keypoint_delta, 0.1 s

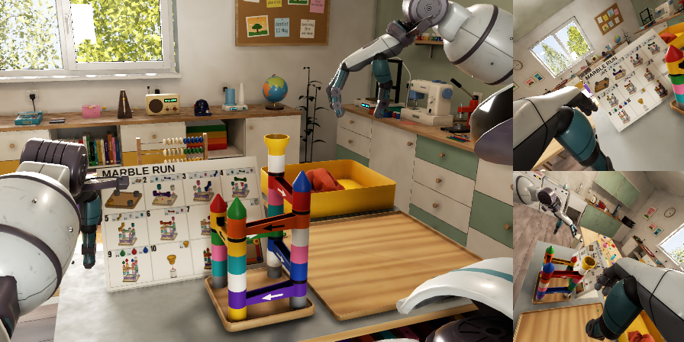R 234 175 1054, -1 100 1, -96 -1 27, 65, tips 21 16 154, 34 100 155, 9 101 155. L -328 399 853, -5 98 20, 24 21 -95, 119, tips 22 14 152, 30 -130 154, 6 -130 154. Camera 604, 0 29 96, 100 -1 0

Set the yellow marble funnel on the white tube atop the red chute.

R542504505502499499502501499t500499500i500501500m500501500 L500500500500499500500500500
